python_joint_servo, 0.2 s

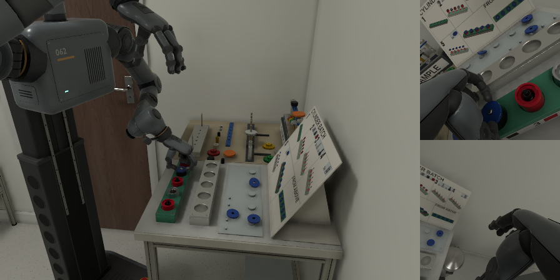R joints 83 66 -40 114 -103 102 -118, 464 -86 490, 0 0 -100, 100 0 0, 96, tips 17 -13 122, 29 106 123, 6 107 125, -18 107 121. L joints -6 46 -58 127 -21 -84 93, 358 163 43, 2 0 -100, -90 -43 -1, 20, tips 16 -20 108, 26 -68 108, 6 -45 64, -13 -42 57. Torso joints 792. Base. Camera 902 -688 645, -41 81 -43, 89 45 0
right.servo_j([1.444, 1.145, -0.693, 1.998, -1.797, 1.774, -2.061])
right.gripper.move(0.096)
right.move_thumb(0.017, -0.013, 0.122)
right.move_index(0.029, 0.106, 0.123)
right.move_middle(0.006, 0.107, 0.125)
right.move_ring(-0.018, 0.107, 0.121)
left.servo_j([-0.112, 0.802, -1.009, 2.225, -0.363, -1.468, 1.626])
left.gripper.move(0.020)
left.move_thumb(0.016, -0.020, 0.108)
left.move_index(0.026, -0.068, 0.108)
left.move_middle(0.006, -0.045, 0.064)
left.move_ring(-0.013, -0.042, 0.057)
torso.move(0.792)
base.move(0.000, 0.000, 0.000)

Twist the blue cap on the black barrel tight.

left.servo_j([-0.059, 0.983, -1.032, 2.239, -0.260, -1.165, 1.434])
left.gripper.move(0.005)
left.move_thumb(0.020, -0.042, 0.100)
left.move_index(0.025, -0.048, 0.099)
left.move_middle(0.006, -0.044, 0.065)
left.move_ring(-0.013, -0.042, 0.058)
base.move(0.000, 0.000, 0.001)
